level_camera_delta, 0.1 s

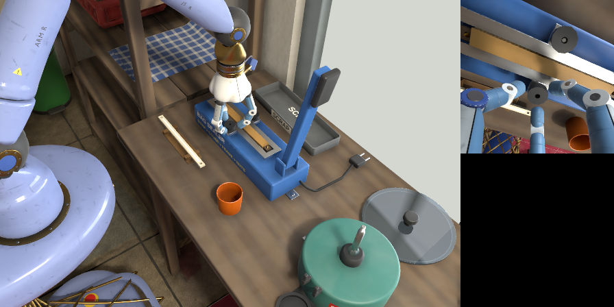R 0 669 732, -1 100 0, 45 1 -89, 34, tips 0 -25 146, 21 12 147, -22 12 147. Base. Camera 1562, 0 73 69, 100 0 0

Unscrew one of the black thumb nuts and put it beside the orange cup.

R500500500499558500499t500500501i500500499m500500500 B500500500
